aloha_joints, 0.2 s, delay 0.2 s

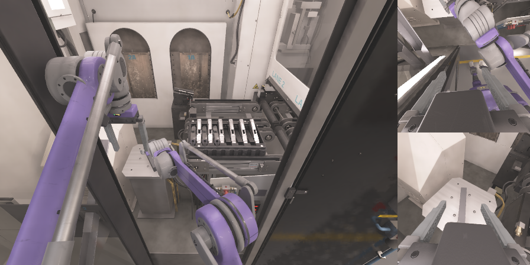R joints -31 47 107 -3 35 1, 713 250 1008, 68 39 -62, 50 -87 0, 77. L joints 4 8 64 0 86 -4, 446 208 1260, 0 0 -100, 0 -100 0, 80. Torso joints 333. Camera 43 0 1626, 79 1 -61, 1 -100 0
[0.072, 0.146, 1.112, 0.005, 1.502, -0.073, 1.00, -0.535, 0.812, 1.861, -0.051, 0.611, 0.022, 0.97, 0.333]

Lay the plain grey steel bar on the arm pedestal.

[0.072, 0.146, 1.111, 0.005, 1.501, -0.072, 1.00, -0.535, 0.806, 1.858, -0.051, 0.610, 0.022, 0.97, 0.333]
